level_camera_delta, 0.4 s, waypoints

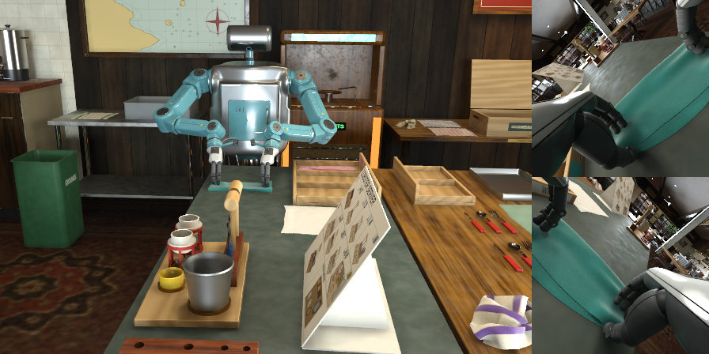R -192 584 1909, 0 99 -11, 0 -11 -99, 32, tips 16 25 124, 22 72 125, 4 72 125. L 4 583 1895, -1 99 -11, 11 11 99, 34, tips 15 -23 124, 21 -72 125, 4 -72 125. Base. Camera 601, 0 28 96, 100 -1 0

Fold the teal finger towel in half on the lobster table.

R499503499503500500503t499497501i500500500m500501500 L500504499503500500501t500501500i500501500m500500500 B500500500
